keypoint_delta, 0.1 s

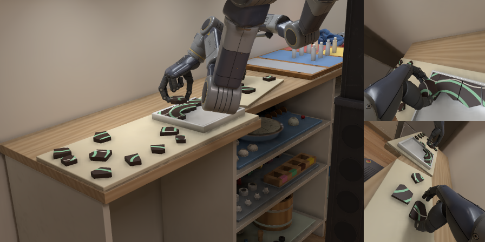R 191 485 1821, -1 100 -1, -74 -1 -68, 64, tips 15 8 124, 23 86 126, 6 87 126, -10 40 66, -22 39 59. L -30 442 1461, -3 100 -1, 99 3 17, 43, tips 15 -17 125, 24 -75 126, 7 -76 125, -10 -43 56, -22 -42 51. Base. Camera 532, -1 34 94, 100 4 0

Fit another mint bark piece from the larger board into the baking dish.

R500500500503500503497500497t500500500i500500500m500500500r500500500l500500500 L511502506485498504517500496t501492499i499504499m500505499r500500500l500500500 B500500500
